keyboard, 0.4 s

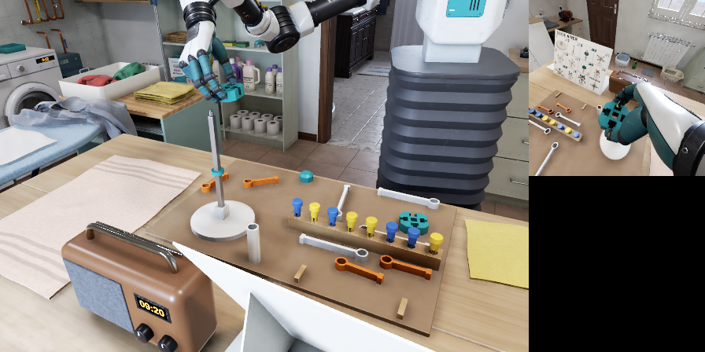R -85 227 757, 44 88 -19, -40 1 -92, 52, tips 15 13 124, 24 80 125, 7 80 125, -10 42 56, -22 42 51. Base. Camera 553, -2 49 87, 100 4 0

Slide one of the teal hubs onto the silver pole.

> a26 f18 s4 x15
